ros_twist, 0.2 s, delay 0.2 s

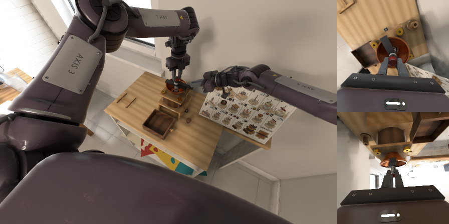R 623 65 258, 15 81 -57, -98 18 0, 10. L 639 162 262, 0 0 -100, 74 -67 0, 25. Base. Head 20 56. Camera 125 24 713, 52 19 -83, 34 -94 0

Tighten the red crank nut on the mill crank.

right_twist: {linear: {x: 0.000, y: 0.000, z: 0.000}, angular: {x: 0.00, y: 0.00, z: 0.00}}
right_gripper: {position: 0.010}
left_twist: {linear: {x: 0.000, y: 0.000, z: 0.000}, angular: {x: 0.00, y: -0.02, z: -2.06}}
left_gripper: {position: 0.010}
cmd_vel: {linear: {x: 0.000, y: 0.000}, angular: {z: 0.00}}
head: {pan: 0.00, tilt: 0.00}
